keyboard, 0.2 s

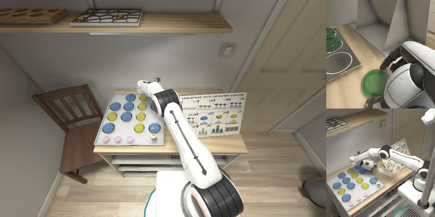R 71 808 688, 42 84 35, 64 0 -77, 60, tips 23 11 177, 22 121 178, 9 64 89, -14 61 80, -31 59 72. Base. Head 0 50. Camera 828, 0 77 64, 100 0 0

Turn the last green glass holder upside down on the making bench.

> z14 thumb -1 -6 0 index 0 6 0 middle 0 -2 8 ring 0 -2 5 little 0 -2 3
